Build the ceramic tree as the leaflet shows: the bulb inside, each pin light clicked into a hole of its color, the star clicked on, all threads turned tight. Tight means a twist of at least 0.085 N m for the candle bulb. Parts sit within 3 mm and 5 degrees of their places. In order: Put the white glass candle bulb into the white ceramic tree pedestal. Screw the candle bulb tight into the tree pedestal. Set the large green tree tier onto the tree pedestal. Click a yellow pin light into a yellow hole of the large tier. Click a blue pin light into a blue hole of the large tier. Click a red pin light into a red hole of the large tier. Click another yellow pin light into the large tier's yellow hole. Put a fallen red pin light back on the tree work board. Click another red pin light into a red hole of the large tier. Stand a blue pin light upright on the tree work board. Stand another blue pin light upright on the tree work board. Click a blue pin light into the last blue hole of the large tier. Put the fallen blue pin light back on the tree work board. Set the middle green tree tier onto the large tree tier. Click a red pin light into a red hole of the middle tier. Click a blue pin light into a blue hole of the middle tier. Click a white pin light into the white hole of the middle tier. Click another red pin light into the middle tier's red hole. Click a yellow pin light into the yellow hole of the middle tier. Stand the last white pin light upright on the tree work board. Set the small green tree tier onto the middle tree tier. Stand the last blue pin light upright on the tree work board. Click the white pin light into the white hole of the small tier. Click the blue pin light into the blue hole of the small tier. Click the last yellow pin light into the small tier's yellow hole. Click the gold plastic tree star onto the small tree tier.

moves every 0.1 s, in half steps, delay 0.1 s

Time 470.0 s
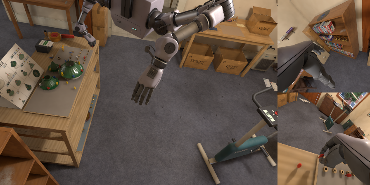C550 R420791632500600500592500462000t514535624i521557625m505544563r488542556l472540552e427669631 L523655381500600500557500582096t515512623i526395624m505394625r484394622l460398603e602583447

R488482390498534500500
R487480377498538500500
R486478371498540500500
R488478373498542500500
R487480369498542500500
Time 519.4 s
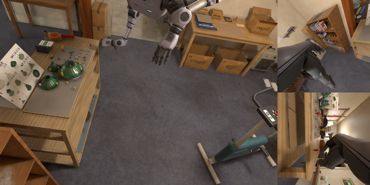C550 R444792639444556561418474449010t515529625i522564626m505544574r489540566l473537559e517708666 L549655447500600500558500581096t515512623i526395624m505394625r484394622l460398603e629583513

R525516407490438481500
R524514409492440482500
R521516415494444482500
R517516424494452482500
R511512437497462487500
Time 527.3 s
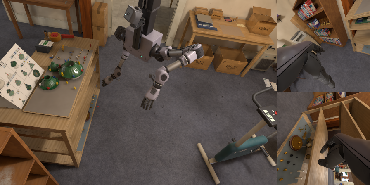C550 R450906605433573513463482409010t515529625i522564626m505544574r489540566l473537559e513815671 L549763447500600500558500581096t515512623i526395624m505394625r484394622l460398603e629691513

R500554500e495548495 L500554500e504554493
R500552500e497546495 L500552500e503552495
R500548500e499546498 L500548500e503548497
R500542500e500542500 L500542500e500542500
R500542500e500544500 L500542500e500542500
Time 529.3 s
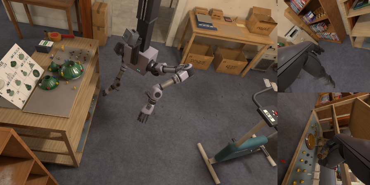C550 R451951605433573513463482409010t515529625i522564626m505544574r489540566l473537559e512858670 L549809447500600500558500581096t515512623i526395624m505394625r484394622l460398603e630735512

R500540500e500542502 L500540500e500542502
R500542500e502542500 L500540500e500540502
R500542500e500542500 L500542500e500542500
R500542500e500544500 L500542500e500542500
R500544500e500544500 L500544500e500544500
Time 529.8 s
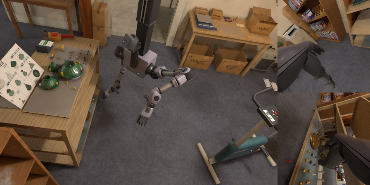C550 R450963605433573513463482409010t515529625i522564626m505544574r489540566l473537559e512871670 L549821447500600500558500581096t515512623i526395624m505394625r484394622l460398603e630749512

R500544500e500544500 L500544500e500544500
R500544500e500544500 L500544500e500544500
R500542500e500544500 L500542500e500542500
R500540500e500542500 L500540500e500540502
R500542500e500542500 L500542500e500542500
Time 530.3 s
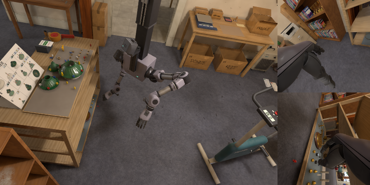C550 R450974605433573513463482409010t515529625i522564626m505544574r489540566l473537559e512882670 L549832447500600500558500581096t515512623i526395624m505394625r484394622l460398603e630760512

R500544500e500544500 L500544500e500544500
R500542500e500544500 L500542500e500542500
R500542500e500544500 L500542500e500542500
R500544500e500544500 L500544500e500544500
R500544500e500544500 L500544500e500544500
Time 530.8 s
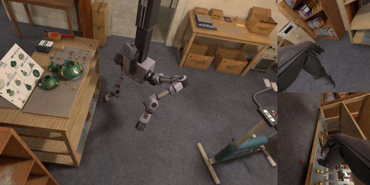C550 R450985605433573513463482409010t515529625i522564626m505544574r489540566l473537559e512891670 L549842447500600500558500581096t515512623i526395624m505394625r484394622l460398603e630769512

R500540500e502542500 L500540500e500540502
R500536500e503540505 L500534500e497534505
R500528500e505534505 L500528500e494528507
R500520500e503524503 L500522500e497522503
R500514500e500514500 L500516500e500514500
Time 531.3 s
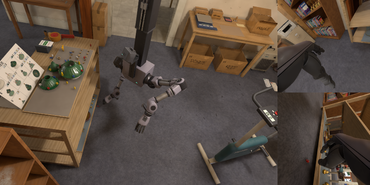C550 R450994605433573513463482409010t515529625i522564626m505544574r489540566l473537559e513903671 L549852447500600500558500581096t515512623i526395624m505394625r484394622l460398603e629780513

R500508500e498508500
hold
hold
hold
R489512502
R477524503500498500500
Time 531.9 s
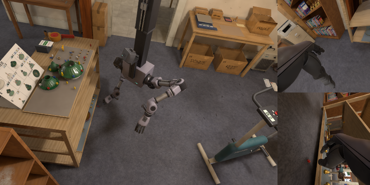C550 R450995605433573513463482409010t515529625i522564626m505544574r489540566l473537559e512904671 L549852447500600500558500581096t515512623i526395624m505394625r484394622l460398603e629780513

R464534504
R460536505500498500500
R458540504500498500500
R460542503500498500500
R462542503500498500500
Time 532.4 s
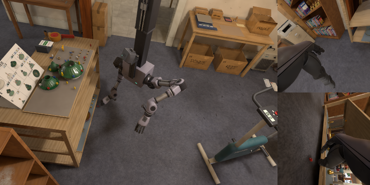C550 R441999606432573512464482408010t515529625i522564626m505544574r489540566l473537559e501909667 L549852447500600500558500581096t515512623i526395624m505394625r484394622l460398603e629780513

R462540503500498500500
R467536502
R473534502500498498500
R485526501
R492518500
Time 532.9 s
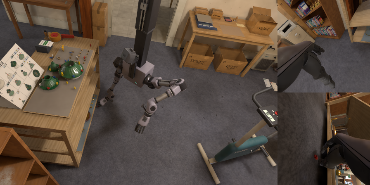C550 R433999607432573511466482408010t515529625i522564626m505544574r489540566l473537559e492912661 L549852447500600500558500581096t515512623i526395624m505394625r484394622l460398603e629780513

R498510501
R498504500
hold
R500500500
hold
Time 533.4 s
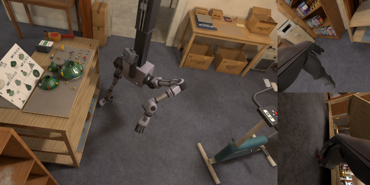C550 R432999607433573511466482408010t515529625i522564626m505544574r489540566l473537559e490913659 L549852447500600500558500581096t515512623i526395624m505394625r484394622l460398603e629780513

hold
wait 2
R498504500
R496508499
R496510499
R496510499
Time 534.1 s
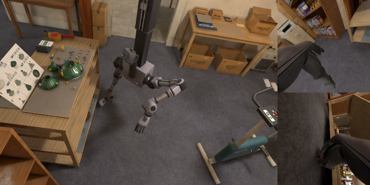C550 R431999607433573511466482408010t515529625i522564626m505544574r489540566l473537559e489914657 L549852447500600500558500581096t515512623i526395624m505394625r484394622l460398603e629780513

R496508499
R496508501
hold
Rt502499500
hold
Rt503498500
Rt503501501i500499500
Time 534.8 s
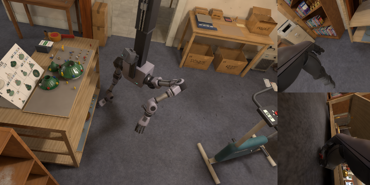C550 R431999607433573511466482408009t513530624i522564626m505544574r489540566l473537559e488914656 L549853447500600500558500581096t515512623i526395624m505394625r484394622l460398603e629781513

Rt502504501i499495500
hold
Rt502505500i499494500
Rt502507500i499493500
Ri500493500
R499504504t501501500
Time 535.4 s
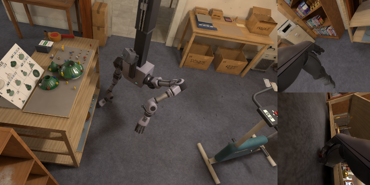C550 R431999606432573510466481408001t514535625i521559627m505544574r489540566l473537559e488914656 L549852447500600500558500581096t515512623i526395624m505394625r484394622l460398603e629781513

Rt501505498i499494497m500500499
R501498504t501509496i499489495m500500497r500500497l500500498
R505492505
R510484502t502508498i500492497m500500497r500500497l500500497
R516482500t503505499i500496499m500500497r500500497
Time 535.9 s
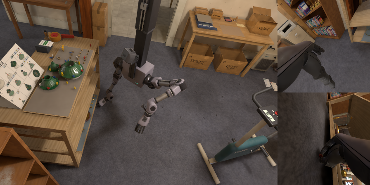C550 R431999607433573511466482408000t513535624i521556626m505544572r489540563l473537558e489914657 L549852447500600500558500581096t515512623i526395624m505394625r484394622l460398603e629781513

R524482495m500500497l500500498
R528486496m500500497r500501498l500501498
R530488497
R529488499
R527488498
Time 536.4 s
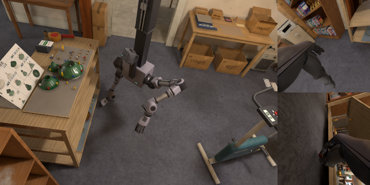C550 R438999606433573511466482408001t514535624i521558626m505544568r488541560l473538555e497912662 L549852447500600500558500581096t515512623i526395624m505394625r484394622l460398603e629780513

R525492498
R515494497
hold
hold
hold
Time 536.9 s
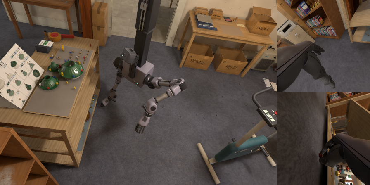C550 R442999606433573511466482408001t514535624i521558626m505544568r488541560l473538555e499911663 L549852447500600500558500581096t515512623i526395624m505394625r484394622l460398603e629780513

R511502498
R523504497
R536504496
R540504495
R544506496
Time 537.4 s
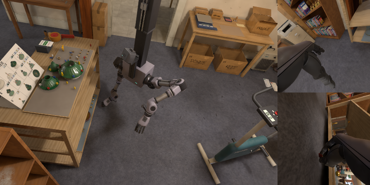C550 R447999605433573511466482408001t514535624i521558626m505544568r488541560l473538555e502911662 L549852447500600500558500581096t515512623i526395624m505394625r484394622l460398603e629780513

R546508499t500505499
R548510499
R544510498
R531516499
R519522498
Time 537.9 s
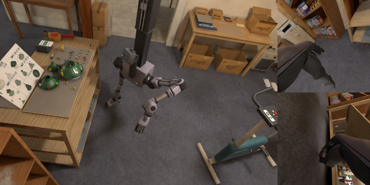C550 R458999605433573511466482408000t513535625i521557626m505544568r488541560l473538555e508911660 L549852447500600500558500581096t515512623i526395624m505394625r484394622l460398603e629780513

R506522499
R500516498
hold
R500502500
hold
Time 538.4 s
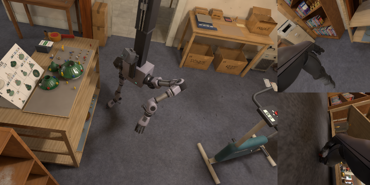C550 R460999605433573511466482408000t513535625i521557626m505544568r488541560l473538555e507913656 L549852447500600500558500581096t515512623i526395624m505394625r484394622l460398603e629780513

hold
Rt502504499i500496499
Rt501501500i500499500
Rt500499500i500501500
hold
Rt500499500i500501500
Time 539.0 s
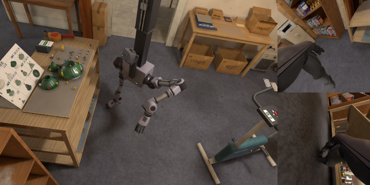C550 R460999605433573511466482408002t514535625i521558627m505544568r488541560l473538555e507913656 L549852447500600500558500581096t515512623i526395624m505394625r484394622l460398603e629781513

Rt500499500i500501500
Rt500497500i500503500
Rt501494499i501507499m500500502r500500502l500500501
Rt501494499i501507499m500500504r500499504l500499503
Rt501496500m500500505r500499504l500499504
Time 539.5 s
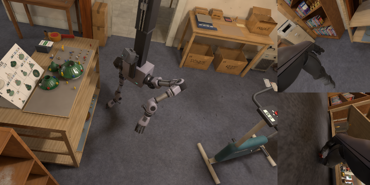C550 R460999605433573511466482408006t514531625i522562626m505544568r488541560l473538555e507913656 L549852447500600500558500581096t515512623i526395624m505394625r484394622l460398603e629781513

Ri500502500m500500504r500499503
Rm500500503r500500502l500500502
Rt501498500i500499500
R502488500t502498500r500500501
R502474499
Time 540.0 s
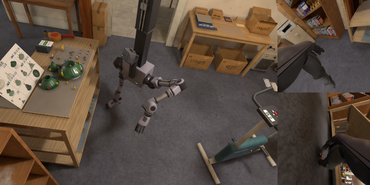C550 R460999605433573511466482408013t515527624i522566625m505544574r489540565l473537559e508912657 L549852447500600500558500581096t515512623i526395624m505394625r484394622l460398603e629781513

R504464499t501500500
R506458499t500501500
R506458499t499501500
R504460499
R502476500
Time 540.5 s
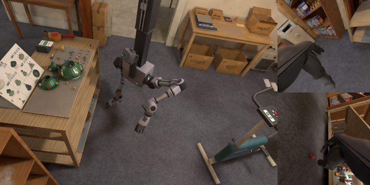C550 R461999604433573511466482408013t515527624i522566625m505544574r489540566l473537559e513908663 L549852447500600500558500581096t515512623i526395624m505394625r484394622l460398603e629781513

hold
hold
hold
R492500508509510498500
R487502519516520494500
R488504526519522490500
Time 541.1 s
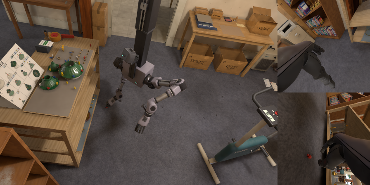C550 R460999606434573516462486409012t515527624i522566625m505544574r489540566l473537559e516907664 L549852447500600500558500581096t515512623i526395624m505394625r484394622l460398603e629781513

R489504526520518486500
R488502526516514483500
R486502525513512482500
R486502523511510480500
R489502520509508480500
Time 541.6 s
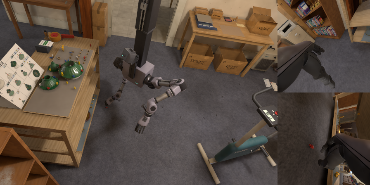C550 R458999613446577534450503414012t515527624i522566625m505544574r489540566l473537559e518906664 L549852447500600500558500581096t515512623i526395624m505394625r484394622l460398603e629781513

R490500514505504479500
R493502513503502480500
R494502509501500480500
R492502506499500479500
R494502501496498481500
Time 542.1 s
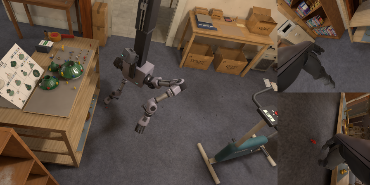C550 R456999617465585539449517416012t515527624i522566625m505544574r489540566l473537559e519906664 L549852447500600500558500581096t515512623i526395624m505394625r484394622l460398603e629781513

R497502495495496480500
R500502492493494480500
R500502490491492479500
R501502488490492481500
R499500485488490481500
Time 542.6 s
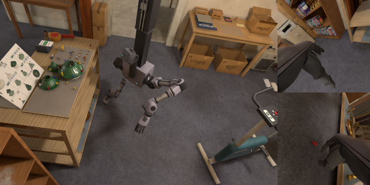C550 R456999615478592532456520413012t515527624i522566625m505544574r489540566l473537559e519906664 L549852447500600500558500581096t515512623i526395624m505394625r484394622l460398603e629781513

R502502482486488480500
R503502478482486479500
R504504474480484481500
R504502474478484482500
R506502475475482484500
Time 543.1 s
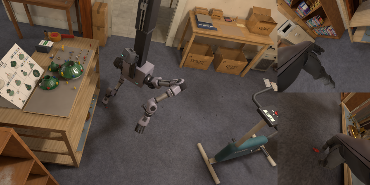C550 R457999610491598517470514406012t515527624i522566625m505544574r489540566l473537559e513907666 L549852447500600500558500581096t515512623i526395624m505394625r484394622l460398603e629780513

R506502477473482485500
R503500486482490491500
R499500494
hold
hold
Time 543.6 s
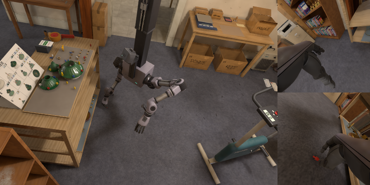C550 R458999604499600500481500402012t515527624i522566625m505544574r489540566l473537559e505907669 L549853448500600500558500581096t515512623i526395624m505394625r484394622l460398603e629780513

hold
R500500502
R499500504
hold
hold
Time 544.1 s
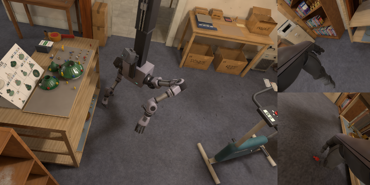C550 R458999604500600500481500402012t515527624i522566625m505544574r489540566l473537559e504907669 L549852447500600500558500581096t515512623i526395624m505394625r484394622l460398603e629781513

hold
Rt500499501i500502501
Rt500491502i501512503
Rt500477502i502525502
Rt500467499i503533499
Rt501469497i503527497
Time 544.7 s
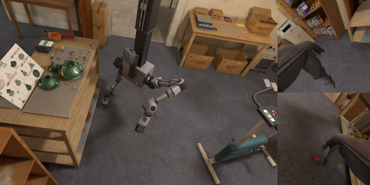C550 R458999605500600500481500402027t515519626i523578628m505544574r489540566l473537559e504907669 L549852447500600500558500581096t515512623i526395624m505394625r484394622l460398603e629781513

Rt500481496
hold
Rt500497499
Ri500501500
R500502500t500508502i499494501
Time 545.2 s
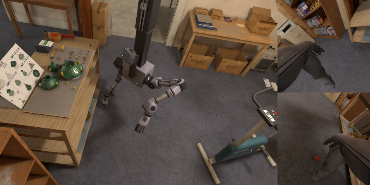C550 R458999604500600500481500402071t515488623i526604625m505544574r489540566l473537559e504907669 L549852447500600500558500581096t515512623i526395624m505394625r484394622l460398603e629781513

R500508500t500512502i499491501
R500512500t500514501i499488501
R500514500t500512496i499490498
R500514498t500510492i499490493
R500514500t500510488i499490489
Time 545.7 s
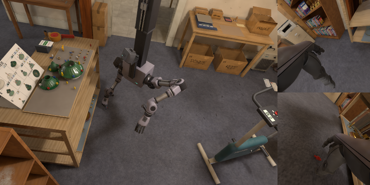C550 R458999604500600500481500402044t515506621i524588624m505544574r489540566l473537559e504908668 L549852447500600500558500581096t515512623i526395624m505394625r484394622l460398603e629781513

R500512500t500509487i499490486
Rt500510491i499490490
R500502500t500510495i499490494
Rt500511499i499490499
Rt500506500i499495500
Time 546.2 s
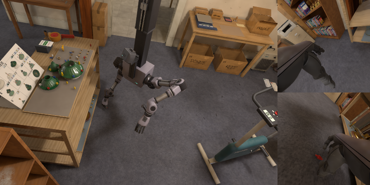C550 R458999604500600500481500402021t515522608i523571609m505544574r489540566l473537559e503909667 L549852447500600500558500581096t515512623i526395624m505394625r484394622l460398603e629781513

Rt500503500i499495500
Ri500496500
R500500498
Rt500501500
R500500498
